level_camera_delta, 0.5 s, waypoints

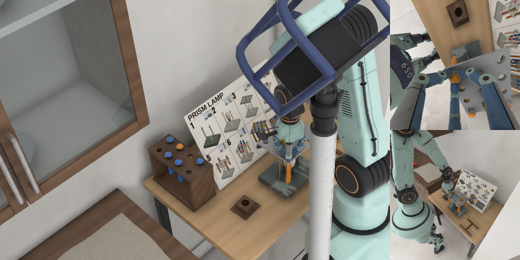R 190 1256 1163, 0 100 0, 13 0 99, 18, tips 0 -17 146, 14 8 146, -16 9 146. Base. Camera 2231, -6 70 72, 100 9 0

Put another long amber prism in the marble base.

R500499500500500500514t500491501i508505501m493504500 B500500500
